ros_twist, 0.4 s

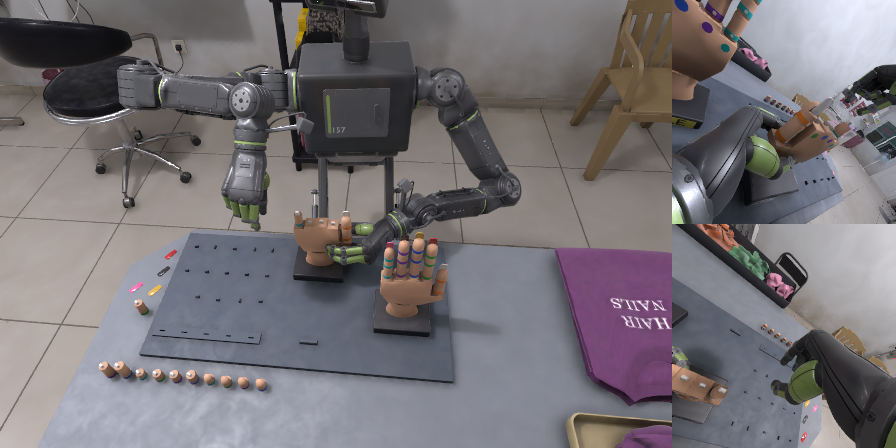R 451 -199 237, 1 -3 -100, 99 -14 1, 15, tips 15 26 124, 15 68 125, 6 43 74, -10 40 66, -22 39 60. L 410 -58 103, -9 -98 -15, -100 9 -1, 22, tips 15 -28 124, 24 -65 125, 7 -65 125, -11 -43 56, -22 -41 51. Base. Camera 1028 -11 871, -66 -4 -75, -2 100 -4

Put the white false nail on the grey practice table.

right_twist: {linear: {x: -0.060, y: 0.235, z: 0.003}, angular: {x: 0.01, y: 0.02, z: 0.13}}
right_gripper: {position: 0.015}
right_thumb: {thumb_x: 0.000, thumb_y: 0.000, thumb_z: 0.000}
right_index: {index_x: 0.000, index_y: 0.000, index_z: 0.000}
right_middle: {middle_x: 0.000, middle_y: 0.000, middle_z: 0.000}
right_ring: {ring_x: 0.000, ring_y: 0.000, ring_z: 0.000}
right_little: {little_x: 0.000, little_y: 0.000, little_z: 0.000}
left_twist: {linear: {x: 0.000, y: 0.001, z: 0.000}, angular: {x: 0.00, y: 0.00, z: 0.00}}
left_gripper: {position: 0.007}
left_thumb: {thumb_x: 0.000, thumb_y: 0.000, thumb_z: 0.000}
left_index: {index_x: 0.000, index_y: 0.000, index_z: 0.000}
left_middle: {middle_x: 0.000, middle_y: 0.000, middle_z: 0.000}
left_ring: {ring_x: 0.000, ring_y: 0.000, ring_z: 0.000}
left_little: {little_x: 0.000, little_y: 0.000, little_z: 0.000}
cmd_vel: {linear: {x: 0.000, y: 0.000}, angular: {z: 0.000}}
